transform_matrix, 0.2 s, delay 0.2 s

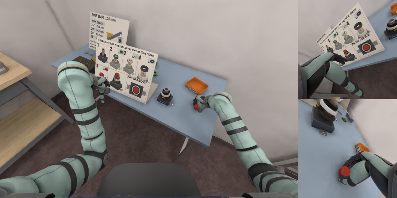R 487 -290 873, 0 0 -100, 99 13 0, 26, tips 12 18 104, 19 56 106, 5 58 105. L 432 193 1064, 0 0 -100, -100 0 0, 81, tips 13 10 103, 18 -89 104, 3 -90 105. Base. Head 0 50. Camera 89 -1 1464, 61 0 -79, 0 -100 0
right matrix: -0.132 0.991 -0.003 0.487 0.991 0.132 -0.005 -0.290 -0.004 -0.004 -1.000 0.873; gripper: 0.026; thumb: 0.012 0.018 0.104; index: 0.019 0.056 0.106; middle: 0.005 0.058 0.105
left matrix: 0.000 -1.000 -0.003 0.432 -1.000 0.000 0.001 0.193 -0.001 0.003 -1.000 1.064; gripper: 0.081; thumb: 0.013 0.010 0.103; index: 0.018 -0.089 0.104; middle: 0.003 -0.090 0.105
base: 0.000 0.000 0.000
head: -0.002 0.873

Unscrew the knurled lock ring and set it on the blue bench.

right matrix: -0.132 0.991 -0.004 0.487 0.991 0.132 -0.005 -0.290 -0.004 -0.005 -1.000 0.873; gripper: 0.014
left matrix: 0.000 -1.000 -0.002 0.432 -1.000 0.000 0.000 0.193 0.000 0.002 -1.000 1.064
